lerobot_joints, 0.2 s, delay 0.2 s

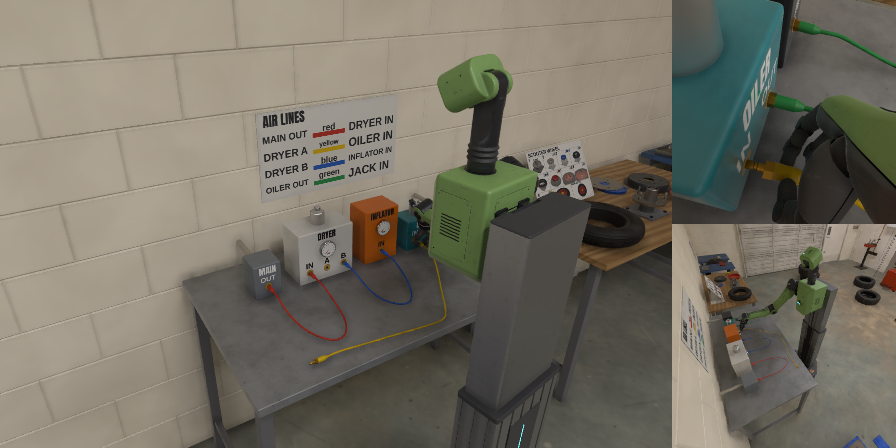R joints 23 24 67 -78 106, 566 -426 32, 40 20 -90, -23 -92 -31, 2, tips 14 34 106, 21 58 107, 7 46 62, -10 44 55. Torso joints 832. Base. Camera -546 888 986, 70 -56 -45, -63 -78 0
{"j1.pos": 23.2, "j2.pos": 23.9, "j3.pos": 67.0, "j4.pos": -77.9, "j5.pos": 106.0, "grip.pos": 2, "thumb_x.pos": 13.9, "thumb_y.pos": 34.5, "thumb_z.pos": 105.7, "index_x.pos": 20.7, "index_y.pos": 57.8, "index_z.pos": 107.4, "middle_x.pos": 6.6, "middle_y.pos": 45.7, "middle_z.pos": 61.9, "ring_x.pos": -10.0, "ring_y.pos": 43.6, "ring_z.pos": 54.9, "t1.pos": 832.0, "forward.pos": 0.0, "left.pos": 0.0, "turn_left.pos": 0.0}

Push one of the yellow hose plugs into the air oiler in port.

{"j1.pos": 25.4, "j2.pos": 23.6, "j3.pos": 63.8, "j4.pos": -77.0, "j5.pos": 105.2, "grip.pos": 0, "thumb_x.pos": 15.6, "thumb_y.pos": 41.5, "thumb_z.pos": 101.6, "index_x.pos": 20.7, "index_y.pos": 47.8, "index_z.pos": 102.3, "middle_x.pos": 6.6, "middle_y.pos": 44.7, "middle_z.pos": 62.9, "ring_x.pos": -10.0, "ring_y.pos": 43.6, "ring_z.pos": 55.9, "t1.pos": 832.1, "forward.pos": 0.0, "left.pos": 0.0, "turn_left.pos": 0.0}
